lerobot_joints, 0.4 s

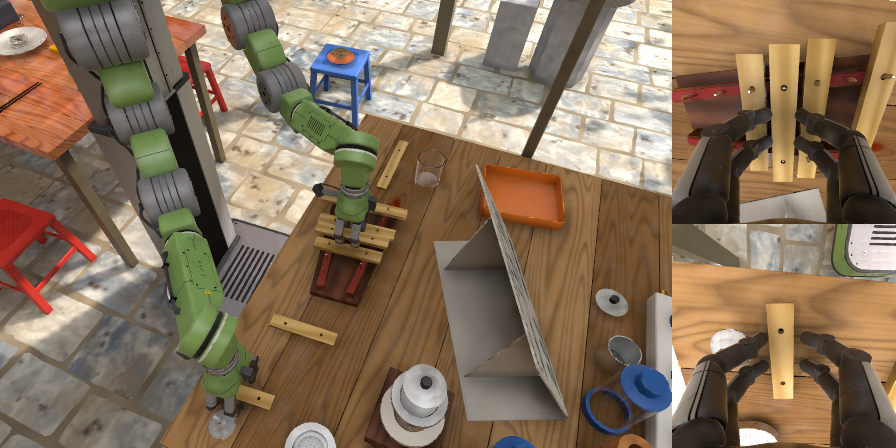R joints 46 1 43 55 138 122 -1, 394 -524 15, 0 0 -100, -5 100 0, 35, tips 18 -24 147, 18 26 147, -18 26 147, -18 -27 147. L joints -38 25 22 57 133 130 83, 494 -123 66, 0 0 -100, -3 100 0, 24, tips 19 19 146, 18 -21 146, -18 -20 146, -18 20 146. Torso joints 738. Base. Camera 673 -723 895, -21 58 -79, 94 34 0
{"right_j1.pos": 46.1, "right_j2.pos": 0.7, "right_j3.pos": 42.9, "right_j4.pos": 54.6, "right_j5.pos": 138.1, "right_j6.pos": 121.6, "right_j7.pos": -0.6, "right_grip.pos": 27, "right_thumb_x.pos": 18.4, "right_thumb_y.pos": -24.5, "right_thumb_z.pos": 146.8, "right_index_x.pos": 18.4, "right_index_y.pos": 26.2, "right_index_z.pos": 147.0, "right_middle_x.pos": -18.4, "right_middle_y.pos": 26.3, "right_middle_z.pos": 146.9, "right_ring_x.pos": -18.4, "right_ring_y.pos": -26.7, "right_ring_z.pos": 147.0, "left_j1.pos": -37.7, "left_j2.pos": 24.6, "left_j3.pos": 22.0, "left_j4.pos": 57.0, "left_j5.pos": 133.0, "left_j6.pos": 130.3, "left_j7.pos": 82.5, "left_grip.pos": 19, "left_thumb_x.pos": 18.5, "left_thumb_y.pos": 19.2, "left_thumb_z.pos": 146.3, "left_index_x.pos": 18.4, "left_index_y.pos": -20.9, "left_index_z.pos": 146.2, "left_middle_x.pos": -18.4, "left_middle_y.pos": -20.4, "left_middle_z.pos": 146.1, "left_ring_x.pos": -18.4, "left_ring_y.pos": 19.8, "left_ring_z.pos": 145.9, "t1.pos": 737.9, "forward.pos": 0.0, "left.pos": 0.0, "turn_left.pos": 0.0}

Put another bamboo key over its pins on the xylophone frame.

{"right_j1.pos": 46.1, "right_j2.pos": 0.8, "right_j3.pos": 42.6, "right_j4.pos": 54.5, "right_j5.pos": 138.1, "right_j6.pos": 121.3, "right_j7.pos": -0.4, "right_grip.pos": 15, "right_thumb_x.pos": 18.4, "right_thumb_y.pos": -15.5, "right_thumb_z.pos": 146.8, "right_index_x.pos": 18.4, "right_index_y.pos": 19.2, "right_index_z.pos": 147.1, "right_middle_x.pos": -18.4, "right_middle_y.pos": 19.4, "right_middle_z.pos": 147.1, "right_ring_x.pos": -18.4, "right_ring_y.pos": -17.6, "right_ring_z.pos": 146.9, "left_j1.pos": -37.7, "left_j2.pos": 24.7, "left_j3.pos": 21.9, "left_j4.pos": 56.9, "left_j5.pos": 133.1, "left_j6.pos": 130.2, "left_j7.pos": 82.6, "left_grip.pos": 25, "left_thumb_x.pos": 18.5, "left_thumb_y.pos": 23.4, "left_thumb_z.pos": 146.5, "left_index_x.pos": 18.4, "left_index_y.pos": -25.3, "left_index_z.pos": 146.4, "left_middle_x.pos": -18.4, "left_middle_y.pos": -24.8, "left_middle_z.pos": 146.3, "left_ring_x.pos": -18.4, "left_ring_y.pos": 23.9, "left_ring_z.pos": 146.2, "t1.pos": 737.7, "forward.pos": 0.1, "left.pos": -0.1, "turn_left.pos": 0.0}
